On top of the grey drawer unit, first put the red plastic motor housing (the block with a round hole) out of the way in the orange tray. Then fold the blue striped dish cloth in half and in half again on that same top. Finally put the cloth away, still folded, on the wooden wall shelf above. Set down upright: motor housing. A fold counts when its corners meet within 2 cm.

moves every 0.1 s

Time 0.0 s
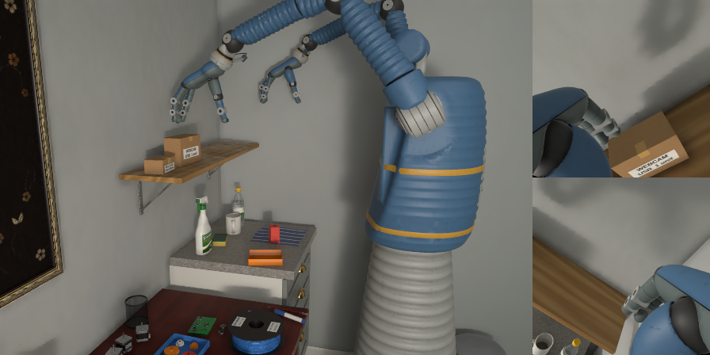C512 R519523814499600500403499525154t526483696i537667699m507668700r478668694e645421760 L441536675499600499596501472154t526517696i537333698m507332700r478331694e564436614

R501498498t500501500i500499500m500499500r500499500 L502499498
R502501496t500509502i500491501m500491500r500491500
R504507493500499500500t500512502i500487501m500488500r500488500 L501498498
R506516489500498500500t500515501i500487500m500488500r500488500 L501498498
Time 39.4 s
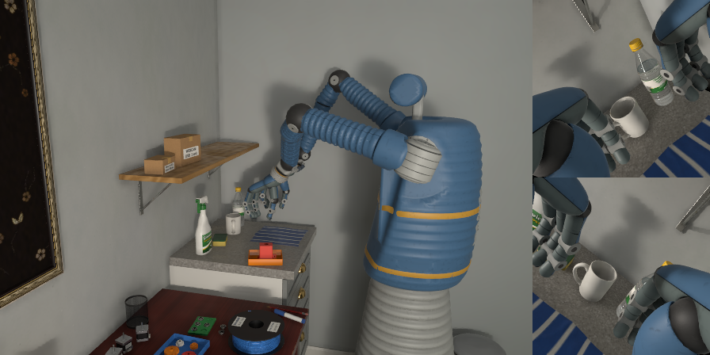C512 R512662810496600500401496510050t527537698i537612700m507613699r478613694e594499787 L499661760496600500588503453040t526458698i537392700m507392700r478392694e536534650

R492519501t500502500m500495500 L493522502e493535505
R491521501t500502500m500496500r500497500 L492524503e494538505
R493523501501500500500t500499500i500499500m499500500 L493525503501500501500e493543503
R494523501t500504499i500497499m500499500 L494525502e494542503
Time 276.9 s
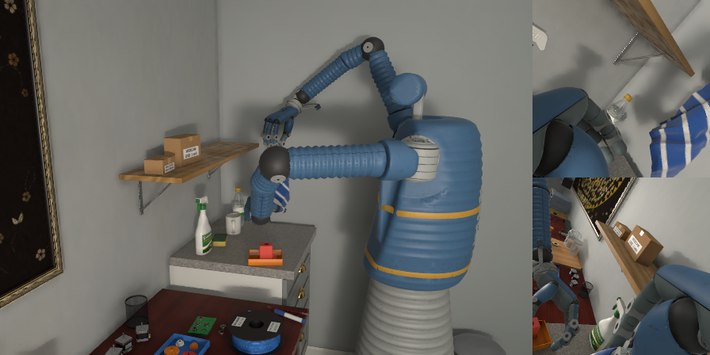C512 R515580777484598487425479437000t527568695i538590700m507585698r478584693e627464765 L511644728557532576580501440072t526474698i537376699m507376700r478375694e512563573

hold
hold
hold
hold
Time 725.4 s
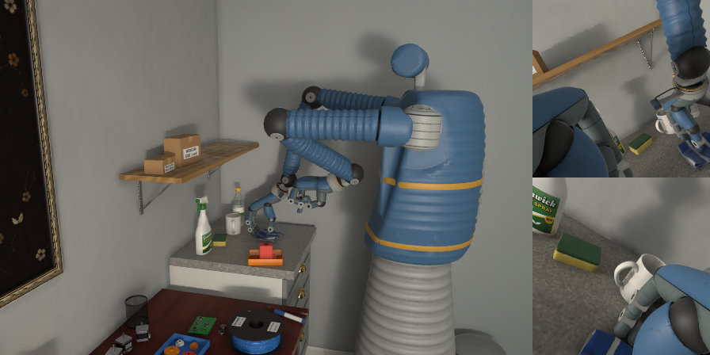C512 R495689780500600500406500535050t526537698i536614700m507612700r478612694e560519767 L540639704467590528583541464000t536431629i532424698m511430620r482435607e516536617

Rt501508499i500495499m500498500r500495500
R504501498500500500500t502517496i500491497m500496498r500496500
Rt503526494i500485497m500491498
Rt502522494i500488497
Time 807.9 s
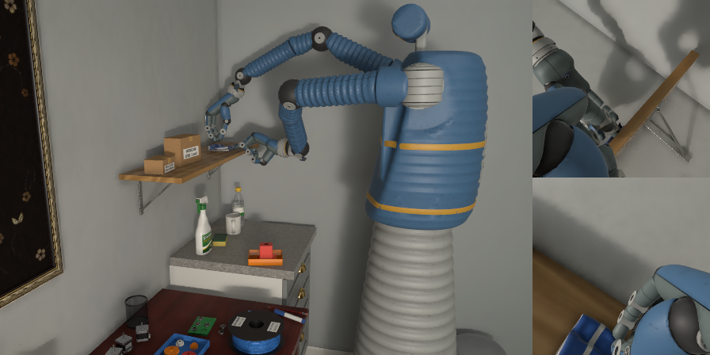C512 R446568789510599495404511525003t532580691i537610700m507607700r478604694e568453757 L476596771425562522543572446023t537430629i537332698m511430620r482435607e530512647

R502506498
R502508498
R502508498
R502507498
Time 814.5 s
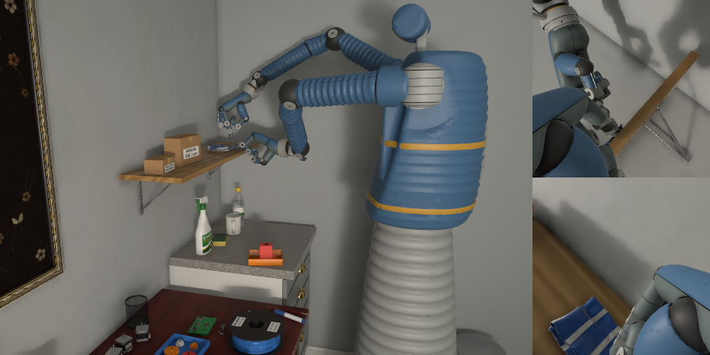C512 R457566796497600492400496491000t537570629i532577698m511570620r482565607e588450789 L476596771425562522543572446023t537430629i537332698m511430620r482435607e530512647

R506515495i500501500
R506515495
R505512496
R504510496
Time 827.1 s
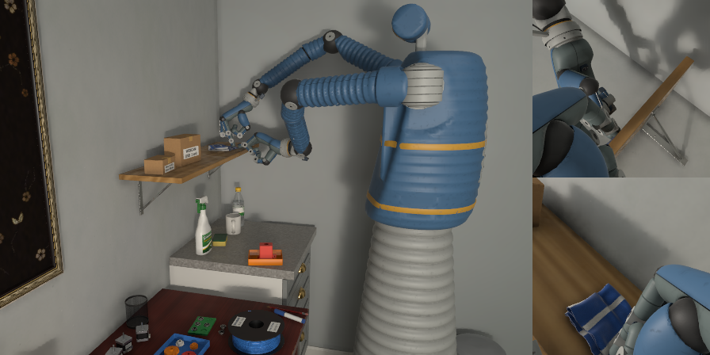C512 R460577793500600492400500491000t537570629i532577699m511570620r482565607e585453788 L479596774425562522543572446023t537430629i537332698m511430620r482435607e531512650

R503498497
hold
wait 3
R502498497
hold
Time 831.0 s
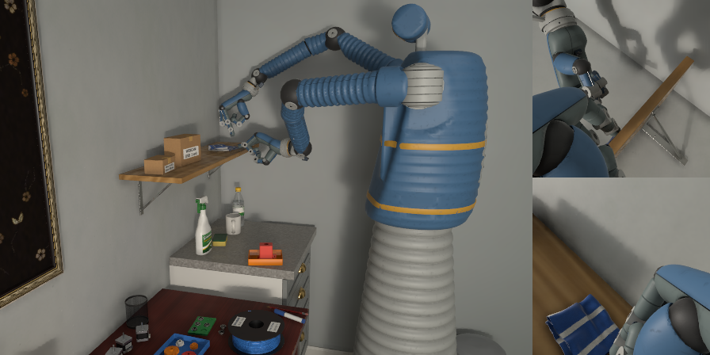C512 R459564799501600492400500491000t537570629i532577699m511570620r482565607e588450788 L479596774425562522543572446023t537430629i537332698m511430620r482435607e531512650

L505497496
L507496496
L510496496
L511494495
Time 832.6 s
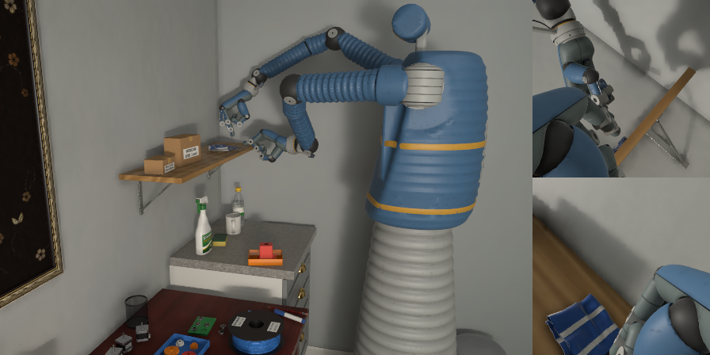C512 R459564799501600492400500491000t537570629i532577699m511570620r482565607e588450788 L487591770425562523543572446023t537430629i537332698m511430620r482435607e531508649

L519479487e496491495
L520478486
L520477485
L519478484
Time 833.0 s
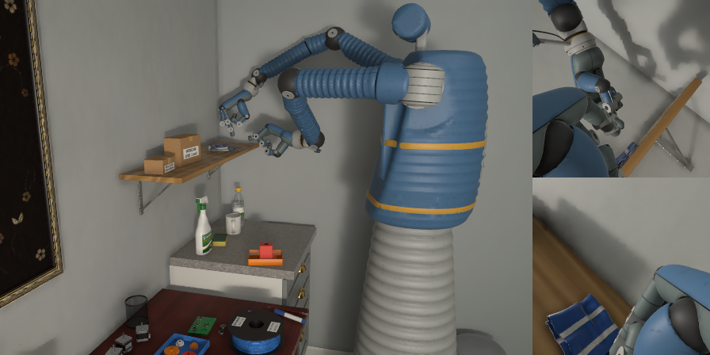C512 R459564799501600492400500491000t537570629i532577699m511570620r482565607e588449788 L494584766425562523543572446023t537430629i537332698m511430620r482435607e529502646

L516479484
L513480485
L509484487
L506488489
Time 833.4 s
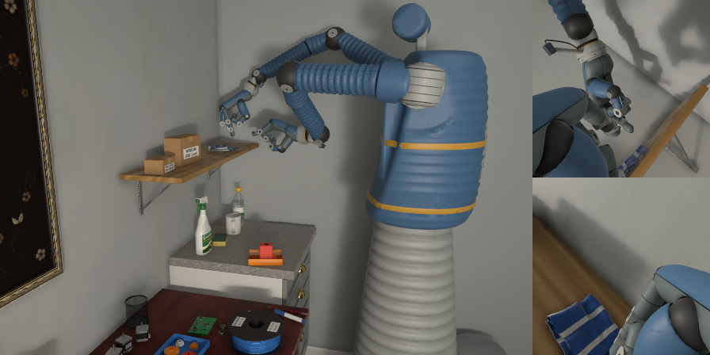C512 R459564799501600492400500491000t537570629i532577699m511570620r482565607e588450788 L498579762425562523543572446023t537430629i537332698m511430620r482435607e528497644

L503492493
L502496496
hold
hold
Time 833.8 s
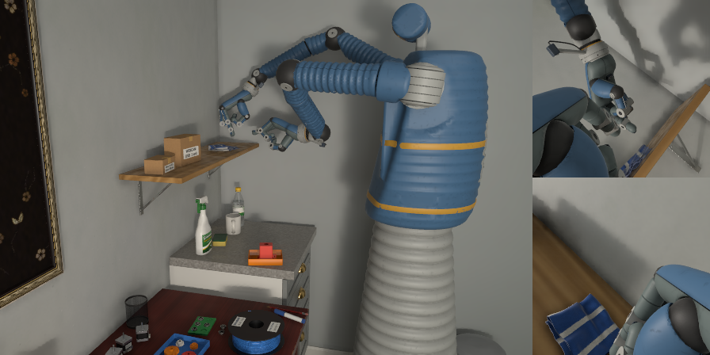C512 R459564799501600492400500491000t537570629i532577699m511570620r482565607e588450789 L498577760425562523543572446023t537430629i537332698m511430620r482435607e527495643

hold
hold
hold
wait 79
R504497497 L501498493501500499500
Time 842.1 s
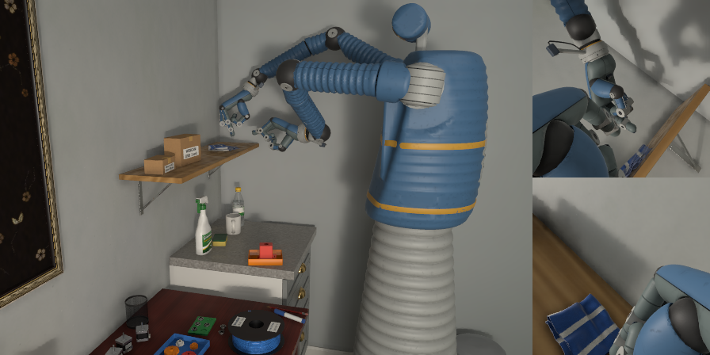C512 R459564799501600492400500491000t537570629i532577699m511570620r482565607e588450788 L498577760425562522543572446023t537430629i537332698m511430620r482435607e527495643

R508495497500501500500 L501497487501499498500
R513494496501502500500 L499497478501498497500
R516493495501503500500 L499497471501497496500e490500481
R521493494501504500500 L497497464501496494500e487499474
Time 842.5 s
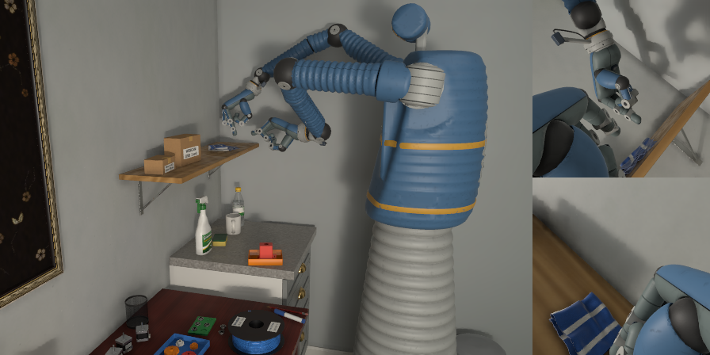C512 R463562798500600493400499493000t537570629i532577699m511570620r482565607e590446788 L498577754427564522547571448023t537430629i537332698m511430620r482435607e525494639

R523492494501505500500 L496496459501495493500e486498470
R525491494501505500500 L495496457501495493500e486496468
R525491495501505499500 L496496457501495493500e487496468
R525492495501504499500 L497496457501495493500e488496468
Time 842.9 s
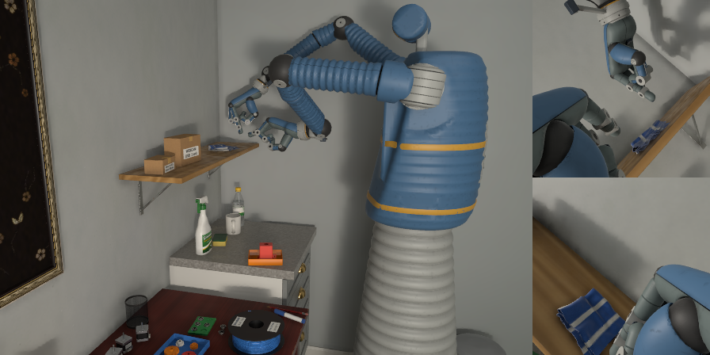C512 R471560797498600494400498500000t537570629i532577699m511570620r482565607e597438786 L497577740431570520555568452023t537430629i537332698m511430620r482435607e520492628

R524492496501504498500 L497495458500494493500e489495468
R525492496501504498500 L496495457500494492500e490495466
R525492495501504498500 L497496456500494492500e490495464
R525492494501504499500 L496496455501495492500e491495462
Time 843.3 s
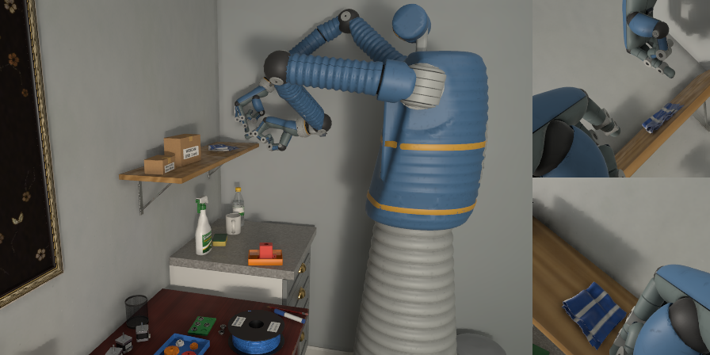C512 R479558796499600495400499505000t537570629i532577699m511570620r482565607e602431783 L496576725437576517564563456023t537430629i537332698m511430620r482435607e516490616

R525491494502504499500 L497496455501495493500e492495462
R525491495502505499500 L496496455501495493500e494496462
R525492495501505499500 L497497456500494493500e495496463
R525492496501505499500 L496496456500494493500e496496461
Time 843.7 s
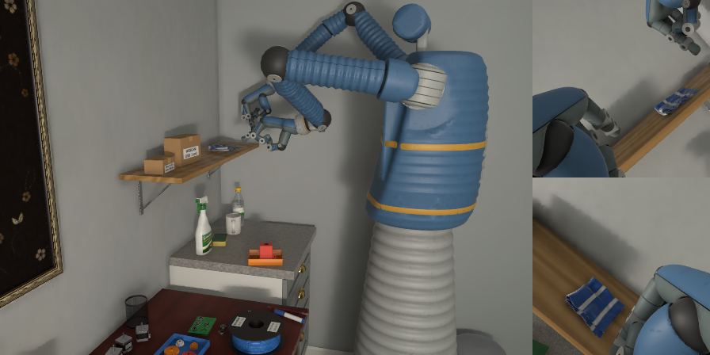C512 R487556795498600497401498511000t537570629i532577699m511570620r482565607e607424778 L495575710443581515571558460023t537430629i537332698m511430620r482435607e514488602

R525492496501504498500 L497496456500494492500e497495460
R525492496501504498500 L497495456501495493500e498495458
R525492495501504498500 L497495456501495492500e500494457
R526493495501505499500 L496496456501495493500e502495457
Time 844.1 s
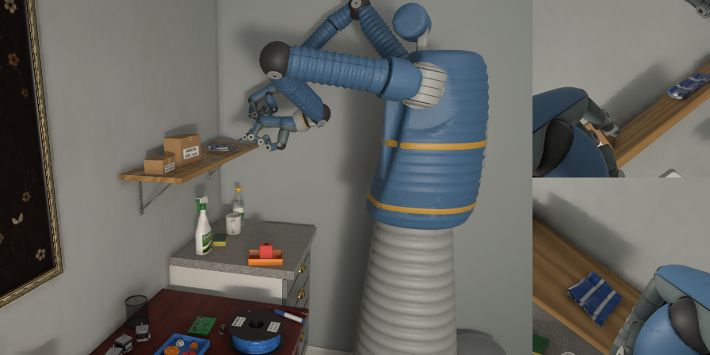C512 R495554794498600498401498516000t537570629i532577699m511570620r482565607e611418774 L494574696449585513578552465023t537430629i537332698m511430620r482435607e513486587

R525492496502505499500 L496497456500494492500e503496456
R526492495502505499500 L496497456500494493500e504497455
R525491495501504499500 L497496456500495493500
R523492495501504498500 L496496458501495493500
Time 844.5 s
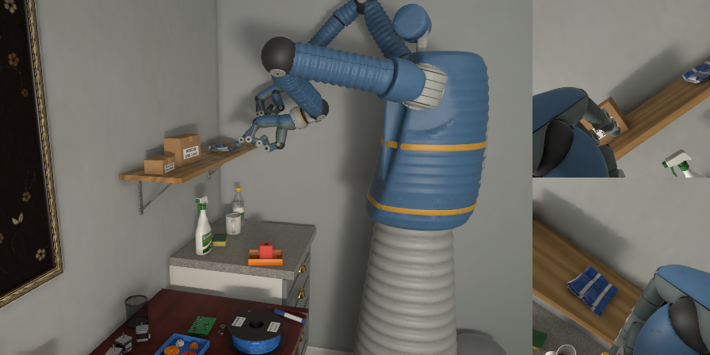C512 R503552793497600499403498522000t537570629i532577699m511570620r482565607e617413768 L493574681456589511584545471023t537430629i537332698m511430620r482435607e515484571

R521493496501503498500 L498497463501496494500
R516494497501503498500 L499497471500496495500
R513496497 L499498478500497497500
hold
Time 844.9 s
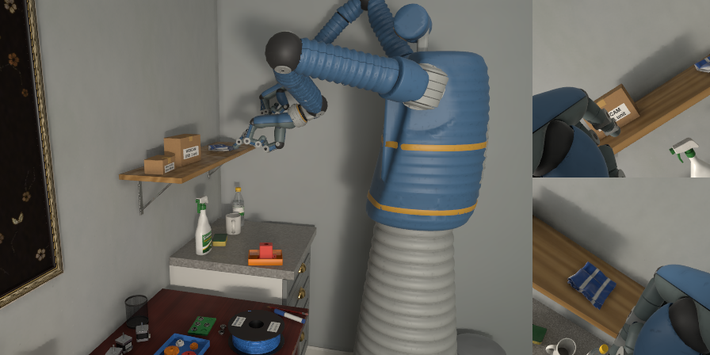C512 R509550792498600500403498526000t537570629i532577699m511570620r482565607e620409763 L492573672461591511588541474023t537430629i537332698m511430620r482435607e518482559

R504498499 L501499494499499499500
hold
R501499499500500500500
R502498499
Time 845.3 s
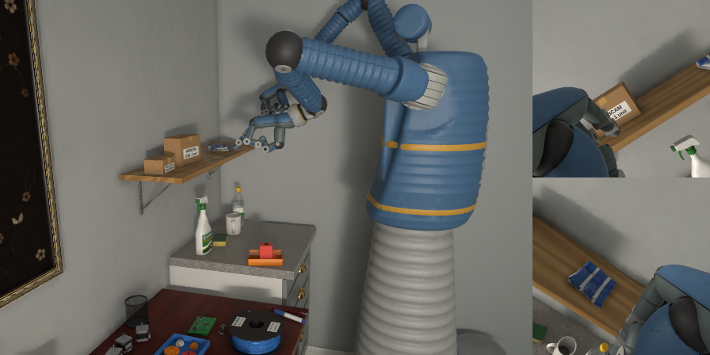C512 R509550792499600500403499525000t537570629i532577699m511570620r482565607e620409763 L492574671461592510588540474023t537430629i537332698m511430620r482435607e518482558

hold
Ri500501500
Rt500501508i498513504m500500506r500499501
Rt496487546i497536507m498506533r499497520 L501498499
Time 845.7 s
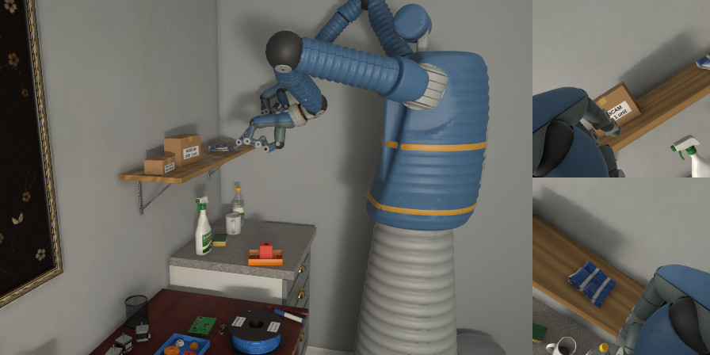C512 R509550792499600500403499525000t537571635i531584701m510570625r482564608e620409763 L493573671461592510588540474023t537430629i537332698m511430620r482435607e518482559

Rt492450568i497568504m497542566r497517560 Le499505498
Rt491421553i504570497m497581567r496562581
Rt494429520i506547494m498577540r497599559
Rt498465500i504521495m499546510r499582522
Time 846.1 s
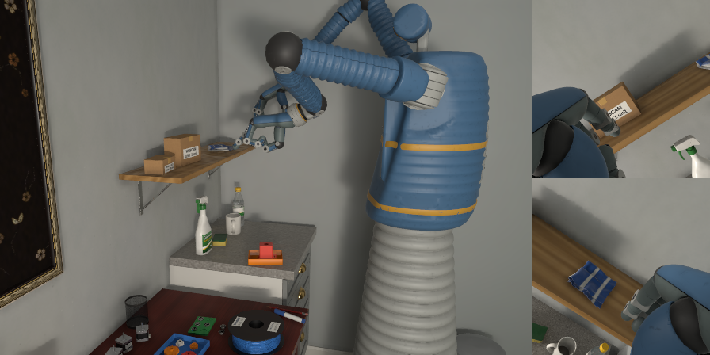C512 R509550792499600500403499525127t527497699i533656702m507644700r478624694e620409763 L492573671461592510588540474023t537430629i537332698m511430620r482435607e518482558

Rt499488498i504512497m500522500
Rt500495498m500514499r500514498
Rt500496499m500509500
hold
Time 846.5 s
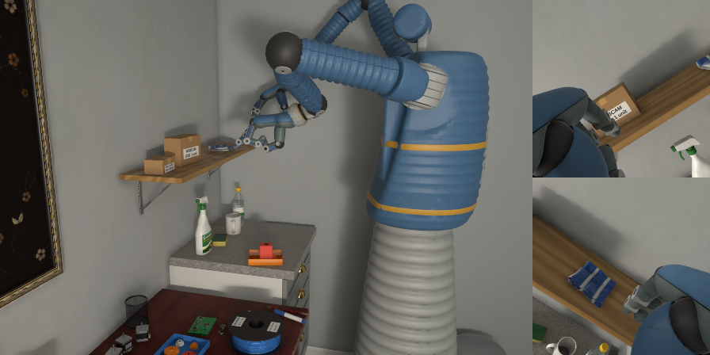C512 R509550792499600500403499525154t527483696i537667698m507668700r478668694e620409763 L493573671461592510588540474023t537430629i537332698m511430620r482435607e518482558

hold
hold
Lt500499510m500500505r500500501
Lt497510542m499494531r500502518
Lt493546566m497460565r498487556
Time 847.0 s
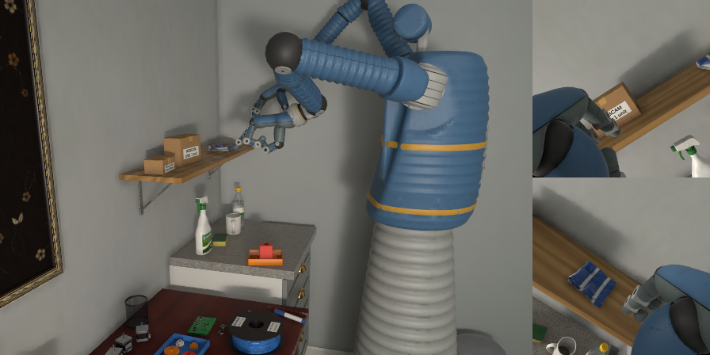C512 R509550792499600500403499525154t527482696i537667698m507668700r478669694e620409763 L492573671461592510588540474022t537429636i537332698m511430624r482436608e518482558

Lt492575554m496424567r496433582
Lt493574522m498414541r497410563
Lt498537502m500454514r499424525
Lt499516497m500477500r501467502
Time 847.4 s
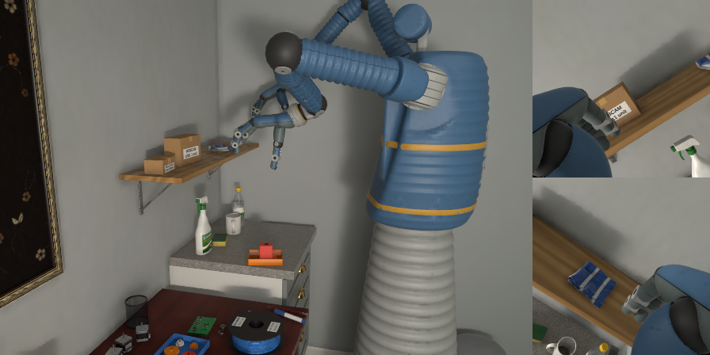C512 R509550792499600500403499525154t527482696i537667698m507668700r478669694e620409763 L492573671461592510588540474148t527511698i537332698m507342701r478352696e518482558

Lt499507498m500490499r500481497
Lr500487498
hold
hold
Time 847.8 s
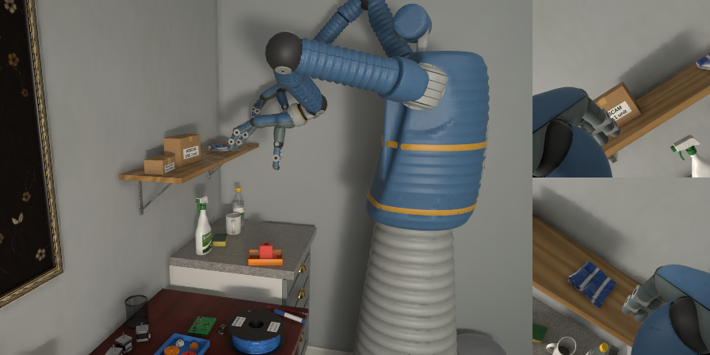C512 R509550792499600500403499525154t527482696i537667698m507668700r478669694e620409763 L492573671461592510588540474154t526518696i537332698m507332700r478332694e518482558

hold
hold
hold
hold
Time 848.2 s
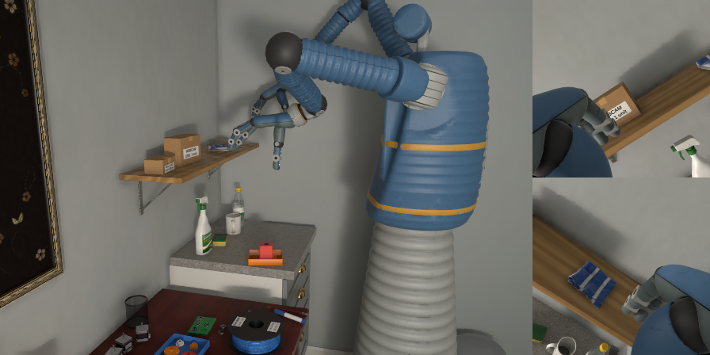C512 R509550792499600500403499525154t527482696i537667698m507668700r478669694e620409763 L492573671461592510588540474154t526518696i537332698m507332700r478331694e518482558

hold
hold
hold
hold
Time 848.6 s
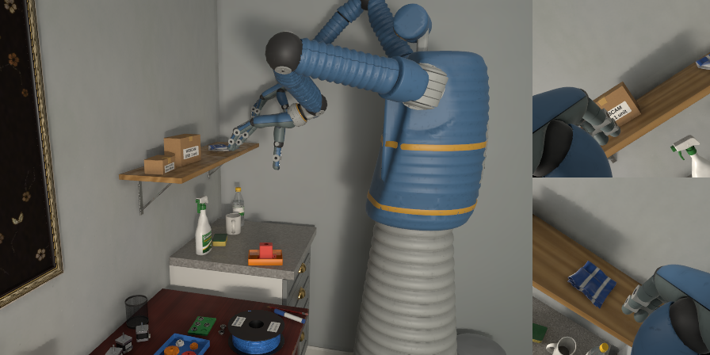C512 R509550792499600500403499525154t527482696i537667698m507668700r478669694e620409763 L492573671461592510588540474154t526518696i537332698m507332700r478331694e518482558

done
